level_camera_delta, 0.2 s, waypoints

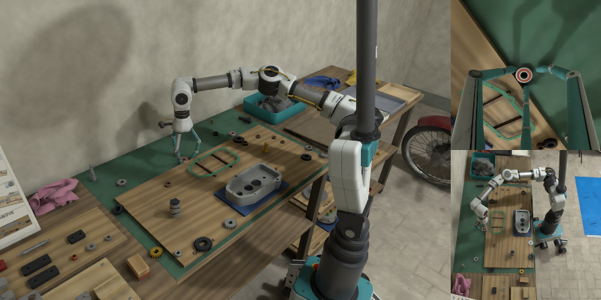R -150 855 1194, 0 100 0, 28 0 96, 52, tips 0 -32 199, 28 16 200, -27 17 199. Base. Camera 872, 2 56 83, 100 -3 0

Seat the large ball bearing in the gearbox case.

R499508499500500500501t500500500i501500499m499500500 B500500500
